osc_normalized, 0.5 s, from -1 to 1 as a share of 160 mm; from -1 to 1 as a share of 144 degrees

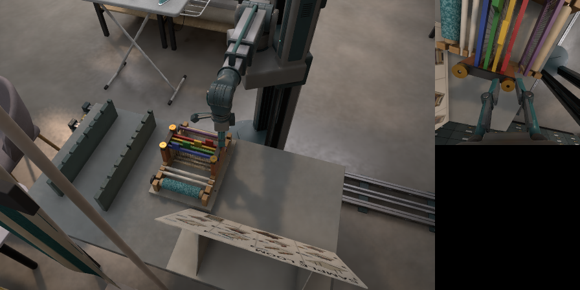R 325 500 181, -1 0 -100, -18 -98 0, 31. Base. Camera 491 1188 1109, -13 -58 -81, -97 22 -1

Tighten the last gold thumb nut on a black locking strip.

[0.004, -0.001, 0.000, 0.000, 0.000, 0.318, 0.35, 0.000, 0.000, 0.000]
